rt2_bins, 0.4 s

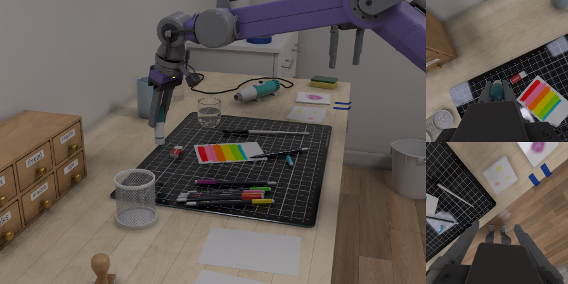R 534 55 208, 0 0 -100, 0 -100 0, 80. L 552 638 124, 25 12 -96, 42 -91 0, 23. Camera -539 1100 551, 80 -46 -38, -49 -87 1

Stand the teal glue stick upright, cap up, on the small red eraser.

0 128 128 128 128 128 128 0 155 87 117 128 128 128 254
